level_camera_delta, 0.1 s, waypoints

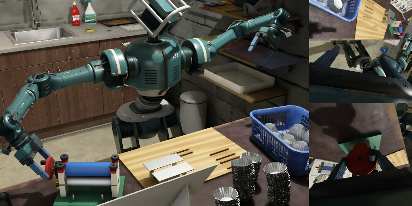R -372 741 1071, 58 81 -2, 2 1 100, 78. L 478 505 1625, -51 79 -35, -72 -61 -32, 110. Base. Camera 851, 0 42 91, 100 0 0

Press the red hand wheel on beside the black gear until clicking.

R512500500500499499490 L500500499500501500500 B500500500
